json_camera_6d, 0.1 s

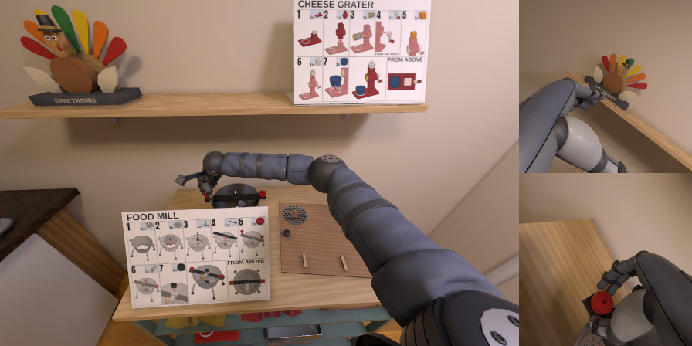R -203 88 685, 1 81 58, -61 -46 65, 34, tips 15 22 124, 23 72 126, 7 71 125, -10 40 66, -22 39 60. L -428 29 123, 51 -42 75, 79 57 -22, 96, tips 15 12 123, 21 -106 124, 4 -106 125, -13 -107 122, -28 -104 102. Base. Camera 646, 0 -81 -58
{"right": {"position": [-0.203, 0.088, 0.685], "rotation": [-0.796, 0.359, -0.488, -0.606, -0.460, 0.650], "gripper": 0.034, "thumb": [0.015, 0.022, 0.124], "index": [0.023, 0.072, 0.126], "middle": [0.007, 0.071, 0.125], "ring": [-0.010, 0.040, 0.066], "little": [-0.022, 0.039, 0.060]}, "left": {"position": [-0.428, 0.029, 0.123], "rotation": [0.338, -0.707, -0.621, 0.790, 0.572, -0.221], "gripper": 0.096, "thumb": [0.015, 0.012, 0.123], "index": [0.021, -0.106, 0.124], "middle": [0.004, -0.106, 0.125], "ring": [-0.013, -0.107, 0.122], "little": [-0.028, -0.104, 0.102]}, "base": [0.000, 0.000, 0.000]}

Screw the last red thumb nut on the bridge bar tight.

{"right": {"position": [-0.204, 0.086, 0.685], "rotation": [-0.533, 0.495, -0.686, -0.846, -0.311, 0.433], "gripper": 0.035, "thumb": [0.015, 0.022, 0.124], "index": [0.024, 0.072, 0.125], "middle": [0.006, 0.072, 0.125], "ring": [-0.010, 0.040, 0.066], "little": [-0.022, 0.039, 0.059]}, "left": {"position": [-0.429, 0.029, 0.123], "rotation": [0.338, -0.707, -0.621, 0.790, 0.572, -0.221], "gripper": 0.096, "thumb": [0.015, 0.012, 0.123], "index": [0.021, -0.106, 0.124], "middle": [0.004, -0.106, 0.125], "ring": [-0.013, -0.107, 0.122], "little": [-0.028, -0.104, 0.102]}, "base": [0.000, 0.000, 0.000]}
